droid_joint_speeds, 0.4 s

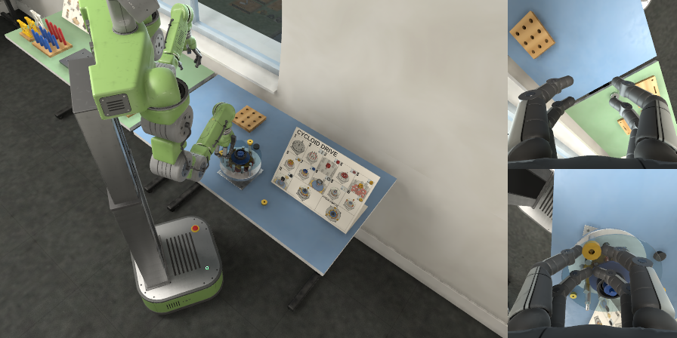R joints -50 -8 33 70 140 117 145, 330 102 141, 0 -1 -100, 70 71 0, 25, tips 19 -21 147, 18 20 147, -18 8 143, -18 -7 143. L joints 58 -27 87 57 113 156 51, 281 519 350, 1 0 -100, -100 6 -1, 56, tips 19 36 146, 18 -36 146, -18 -36 146, -18 36 146. Torso joints 848. Base. Camera 17 -1002 1462, 24 58 -78, 94 -34 4

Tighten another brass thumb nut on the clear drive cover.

[-0.04, 0.06, 0.11, -0.23, 0.07, -0.11, -2.00, 0.72, 0.000, -0.011, -0.001, 0.000, 0.016, -0.002, 0.000, 0.031, 0.007, 0.000, -0.033, 0.007, 0.00, 0.00, 0.00, 0.00, 0.00, 0.00, 0.00, 0.55, 0.000, 0.000, 0.000, 0.000, 0.000, 0.000, 0.000, 0.000, 0.000, 0.000, 0.000, 0.000, 0.000, 0.000, 0.000, 0.000]
